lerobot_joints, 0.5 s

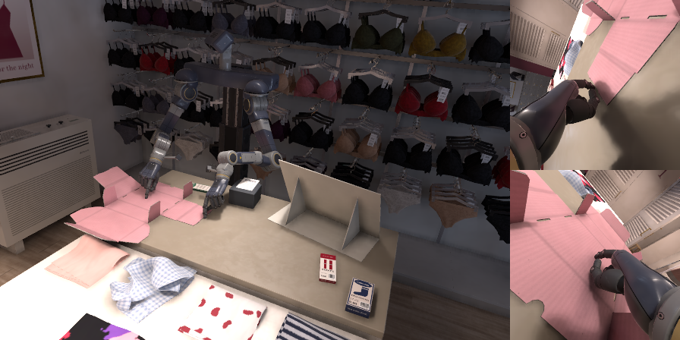R joints 33 31 -68 90 5 -60 29, 559 -79 -1, 18 -2 -98, 96 23 18, 0, tips 33 78 94, 29 112 121, 5 41 64, -9 37 59, -22 37 55. L joints 55 34 -69 92 10 -66 4, 558 281 9, 11 32 -94, -98 18 -5, 0, tips 32 -78 95, 27 -111 121, 5 -40 64, -10 -37 59, -22 -38 55. Torso joints 610. Base. Camera 1717 939 820, -84 -36 -41, -42 90 7
{"right_j1.pos": 32.6, "right_j2.pos": 30.8, "right_j3.pos": -68.4, "right_j4.pos": 90.1, "right_j5.pos": 4.6, "right_j6.pos": -60.0, "right_j7.pos": 28.9, "right_grip.pos": 0, "right_thumb_x.pos": 32.8, "right_thumb_y.pos": 78.0, "right_thumb_z.pos": 94.3, "right_index_x.pos": 28.9, "right_index_y.pos": 112.0, "right_index_z.pos": 120.7, "right_middle_x.pos": 5.4, "right_middle_y.pos": 40.5, "right_middle_z.pos": 64.0, "right_ring_x.pos": -9.5, "right_ring_y.pos": 37.2, "right_ring_z.pos": 59.1, "right_little_x.pos": -22.0, "right_little_y.pos": 37.4, "right_little_z.pos": 54.8, "left_j1.pos": 54.7, "left_j2.pos": 34.0, "left_j3.pos": -69.1, "left_j4.pos": 92.1, "left_j5.pos": 9.6, "left_j6.pos": -65.7, "left_j7.pos": 4.4, "left_grip.pos": 0, "left_thumb_x.pos": 32.5, "left_thumb_y.pos": -78.3, "left_thumb_z.pos": 94.8, "left_index_x.pos": 26.5, "left_index_y.pos": -111.2, "left_index_z.pos": 120.7, "left_middle_x.pos": 5.2, "left_middle_y.pos": -40.3, "left_middle_z.pos": 64.1, "left_ring_x.pos": -9.7, "left_ring_y.pos": -37.5, "left_ring_z.pos": 59.2, "left_little_x.pos": -21.9, "left_little_y.pos": -37.9, "left_little_z.pos": 54.7, "t1.pos": 609.6, "forward.pos": 0.0, "left.pos": 0.0, "turn_left.pos": 0.0}

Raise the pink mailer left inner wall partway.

{"right_j1.pos": 31.4, "right_j2.pos": 31.8, "right_j3.pos": -68.2, "right_j4.pos": 88.3, "right_j5.pos": 5.9, "right_j6.pos": -61.1, "right_j7.pos": 28.8, "right_grip.pos": 0, "right_thumb_x.pos": 32.8, "right_thumb_y.pos": 78.0, "right_thumb_z.pos": 94.5, "right_index_x.pos": 28.9, "right_index_y.pos": 102.9, "right_index_z.pos": 123.7, "right_middle_x.pos": 5.5, "right_middle_y.pos": 40.2, "right_middle_z.pos": 64.8, "right_ring_x.pos": -9.5, "right_ring_y.pos": 37.3, "right_ring_z.pos": 59.1, "right_little_x.pos": -21.9, "right_little_y.pos": 37.4, "right_little_z.pos": 54.7, "left_j1.pos": 57.1, "left_j2.pos": 36.8, "left_j3.pos": -62.9, "left_j4.pos": 85.4, "left_j5.pos": 35.6, "left_j6.pos": -63.3, "left_j7.pos": -3.3, "left_grip.pos": 0, "left_thumb_x.pos": 32.9, "left_thumb_y.pos": -78.6, "left_thumb_z.pos": 95.3, "left_index_x.pos": 30.2, "left_index_y.pos": -108.7, "left_index_z.pos": 121.5, "left_middle_x.pos": 5.2, "left_middle_y.pos": -40.5, "left_middle_z.pos": 64.7, "left_ring_x.pos": -9.8, "left_ring_y.pos": -37.5, "left_ring_z.pos": 59.0, "left_little_x.pos": -21.6, "left_little_y.pos": -37.7, "left_little_z.pos": 55.3, "t1.pos": 609.8, "forward.pos": -0.1, "left.pos": 0.0, "turn_left.pos": 0.0}
